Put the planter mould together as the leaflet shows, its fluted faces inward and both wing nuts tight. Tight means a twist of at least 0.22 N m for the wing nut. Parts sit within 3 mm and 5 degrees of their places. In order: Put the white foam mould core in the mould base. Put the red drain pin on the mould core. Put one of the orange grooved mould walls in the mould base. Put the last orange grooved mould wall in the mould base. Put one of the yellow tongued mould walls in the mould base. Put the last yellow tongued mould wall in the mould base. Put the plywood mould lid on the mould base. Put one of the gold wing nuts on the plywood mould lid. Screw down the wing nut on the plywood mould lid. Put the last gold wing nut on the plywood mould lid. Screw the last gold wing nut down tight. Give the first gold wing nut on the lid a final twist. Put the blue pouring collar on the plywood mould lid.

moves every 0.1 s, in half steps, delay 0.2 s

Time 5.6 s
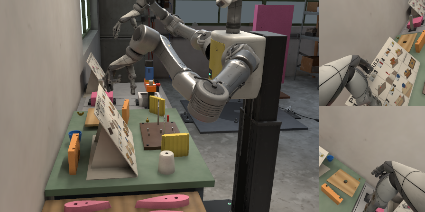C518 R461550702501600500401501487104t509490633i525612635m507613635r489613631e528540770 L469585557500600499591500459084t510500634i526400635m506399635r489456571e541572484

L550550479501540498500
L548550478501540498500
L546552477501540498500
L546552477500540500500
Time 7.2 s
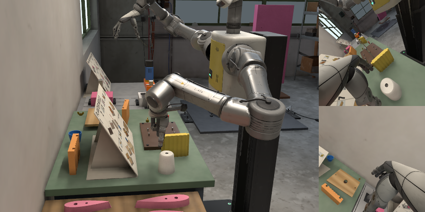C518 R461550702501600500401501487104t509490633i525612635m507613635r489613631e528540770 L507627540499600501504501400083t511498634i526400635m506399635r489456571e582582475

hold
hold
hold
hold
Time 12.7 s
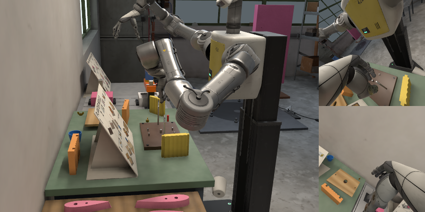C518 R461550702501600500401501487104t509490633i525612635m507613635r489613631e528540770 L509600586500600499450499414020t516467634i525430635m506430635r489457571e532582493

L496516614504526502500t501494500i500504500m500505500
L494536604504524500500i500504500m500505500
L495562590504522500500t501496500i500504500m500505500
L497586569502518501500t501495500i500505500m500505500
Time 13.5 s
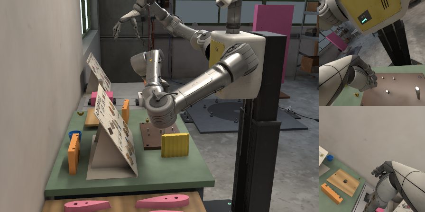C518 R461550703501600500401501487104t509490633i525612635m507613635r489613631e528540770 L507621622501600499427500432000t518454635i526441635m506443635r489457571e507596529

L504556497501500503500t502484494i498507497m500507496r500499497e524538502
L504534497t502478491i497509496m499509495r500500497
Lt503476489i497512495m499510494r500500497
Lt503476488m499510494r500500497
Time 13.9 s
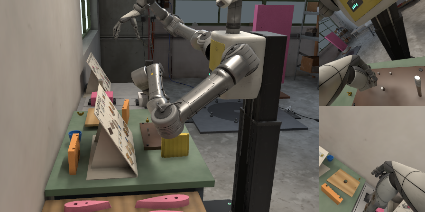C518 R461550702501600500401501487104t509490633i525612635m507613635r489613631e528540770 L507634622500600500426500433000t518452634i526443636m507446635r489457570e513606529

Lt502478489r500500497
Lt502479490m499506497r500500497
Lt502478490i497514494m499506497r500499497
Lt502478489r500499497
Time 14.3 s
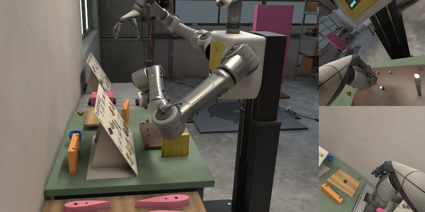C518 R461550703501600500401501487104t509490633i525612635m507613635r489613631e528540770 L507636622500600500426500433000t519449633i526441636m506450632r489457565e514607529

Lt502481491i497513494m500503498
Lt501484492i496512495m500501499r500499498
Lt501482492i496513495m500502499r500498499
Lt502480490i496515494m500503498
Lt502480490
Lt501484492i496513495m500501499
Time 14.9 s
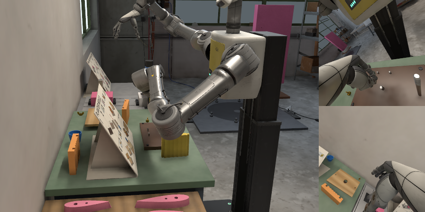C518 R461550703501600500401501487104t509490633i525612635m507613635r489613631e528540770 L507636622500600500426500433000t519448633i526440636m506453631r489455562e514607529

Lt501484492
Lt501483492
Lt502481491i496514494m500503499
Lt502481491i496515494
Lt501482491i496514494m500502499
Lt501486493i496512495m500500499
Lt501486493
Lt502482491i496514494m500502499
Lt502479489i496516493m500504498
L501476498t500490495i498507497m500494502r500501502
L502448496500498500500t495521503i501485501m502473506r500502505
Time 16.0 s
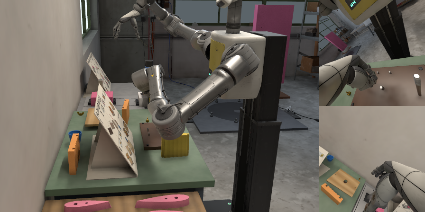C518 R461550703501600500401501487104t509490633i525612635m507613635r489613631e528540770 L507636622500600500426500433000t519447632i526440636m506453631r489454561e514607529

L497428476500488500500t492544504i500468501m502452507r500503507
L491426450500476500500t492551502i502466500m502458505r500502507
L488438430500466500500i499475498m499475499r500501505
L489452424500462500500m498488498r500500503
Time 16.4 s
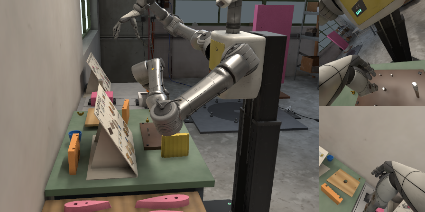C518 R461550703501600500401501487104t509490633i525612635m507613635r489613631e528540770 L507625620500600500430500429042t514476636i527417638m509418637r489457568e512602527

L488466421501462498500
L486474420501462498500
L483480421498460499500
L484480423498460499500
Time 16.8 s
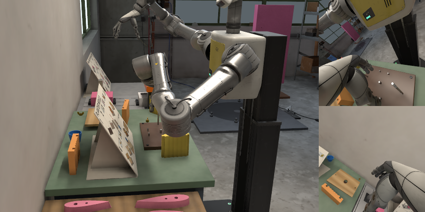C518 R461550702501600500401501487104t509490633i525612635m507613635r489613631e528540770 L504616604500600501451500413082t511498634i526400635m507400635r489457571e519596511

L487482423500462500500
L490480422500462500500
L490480422500462500500
L489480424498462499500e565476451
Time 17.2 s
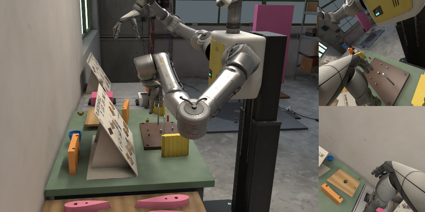C518 R461550703501600500401501487104t509490633i525612635m507613635r489613631e528540770 L500612589500600501477500403083t511498634i526400635m507400635r489457572e532591496

L488480425498462499500
L486478424500460500500
L486478424499460502500
L487480423497462501500
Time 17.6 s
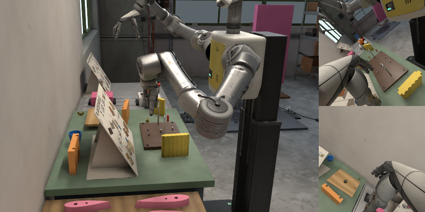C518 R461550702501600500401501487104t509490633i525612635m507613635r489613631e528540770 L498608573500600500504500400083t511498634i526400635m507400635r489457572e546586485

L489480424498462499500
L487478423500462500500
L488478421500462500500
L488478421499462502500
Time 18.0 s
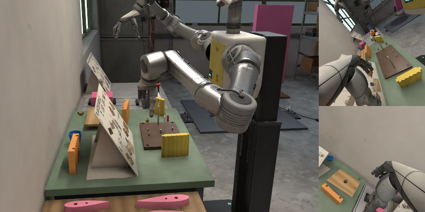C518 R461550702501600500401501487104t509490633i525612635m507613635r489613631e528540770 L495605560500600500528500404083t511498634i526400635m507400635r489457572e561578478

L490480422499460502500
L489480424498460499500
L489478424498462499500e542468493
L489478424500462500500e544468494
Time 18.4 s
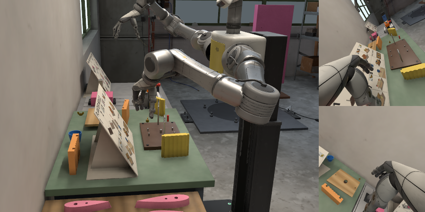C518 R461550702501600500401501487104t509490633i525612635m507613635r489613631e528540770 L492600542500600500557500417083t511498634i526400635m507400635r489457572e574569473

L487478423499460502500e538464497
L486478424497462501500e534468496
L485478426497462501500
L488482434500464500500
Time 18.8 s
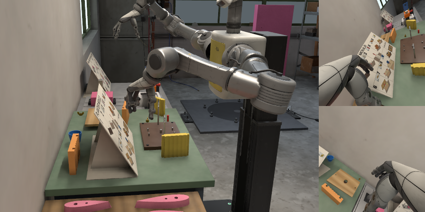C518 R461550702501600500401501487104t509490633i525612635m507613635r489613631e528540770 L489595526500600500577500436083t511498634i526400635m507400635r489457572e584562472

L492486455500476500500
L499494481
L502498496497498501500
hold
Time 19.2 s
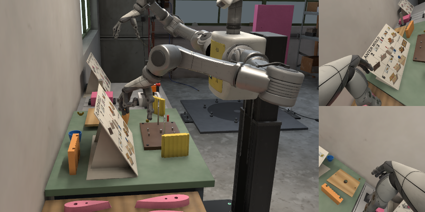C518 R461550702501600500401501487104t509490633i525612635m507613635r489613631e528541769 L486593515500600501588500453083t511498634i526400635m507400635r489457572e589557472

hold
L504498502500500500500
B497500500
B491500500
L504498500 B482499500
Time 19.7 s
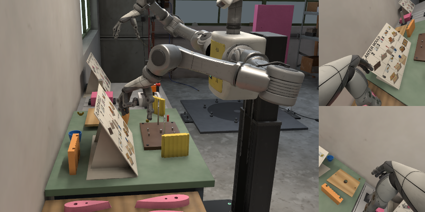C518 R461550702501600500401501487104t509490633i525612635m507613635r489613631e528541769 L486593514500600500589500453083t511498634i526400635m507400635r489457572e589556472

B473499500
B465499500
B458499500
B451498501
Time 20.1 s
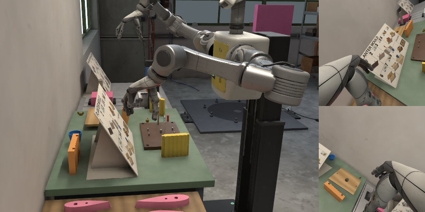C518 R467550703501600500401501487104t509490633i525612635m507613635r489613631e535540771 L492593515500600500589500454083t511498634i526400635m507399635r489457572e596556473

B445498501
B440498501
B435498500
B430497500
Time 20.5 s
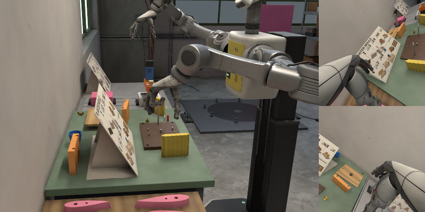C518 R483550705501600500401501487104t509490633i525612635m507613635r489613631e553540773 L509593518500600500589500454083t511498634i526400635m507400635r489457572e615556476

B427497500
B425497501
B424498501
B424498501
